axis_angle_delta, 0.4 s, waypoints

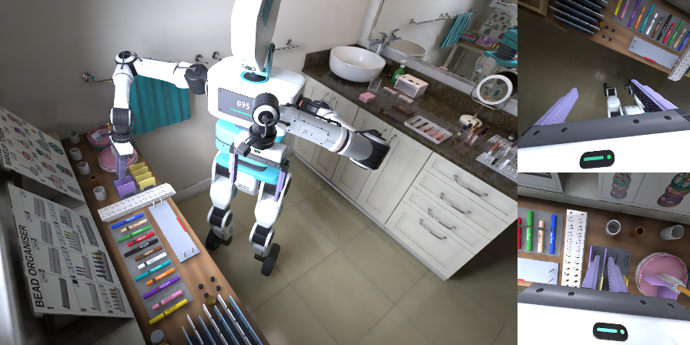R 372 -413 101, 18 -10 -98, -49 -87 0, 20. L 407 168 353, 0 0 -100, 0 -100 0, 128. Base. Camera 965 352 961, -70 -22 -68, -40 91 10

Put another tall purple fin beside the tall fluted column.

right position: -0.3 -0.6 -3.3; rotation: -0.06 -0.37 -0.93 0.1
base: 0.0 0.0 0.0
